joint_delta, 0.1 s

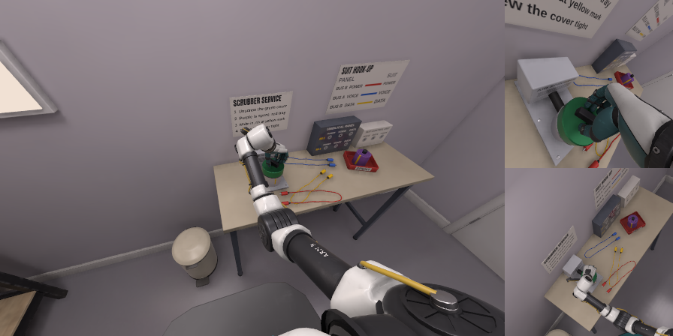R joints 44 -6 65 -38 -90 57, 614 -276 135, 0 -3 -100, 49 -87 2, 34, tips 15 22 124, 21 70 125, 4 71 126, -13 70 121, -28 70 109. Torso joints 402. Base. Camera 77 -25 658, 69 -19 -69, -27 -96 0

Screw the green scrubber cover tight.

R515505480511503503503t500499500i500502500m500502500r500503500l500505500 B500500500
